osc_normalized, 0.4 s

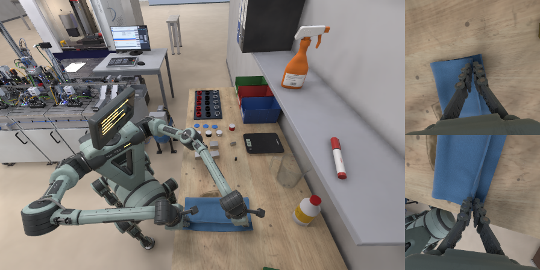R 594 28 34, -3 31 -95, 69 -68 -24, 4. L 775 201 35, 17 29 -94, 70 -70 -9, 5. Camera 879 -119 826, -53 50 -69, 71 71 -4

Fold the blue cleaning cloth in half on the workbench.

[0.019, -0.025, -0.023, 0.000, 0.000, 0.000, 0.90, 0.023, -0.023, -0.022, 0.009, 0.007, -0.014, 0.89]
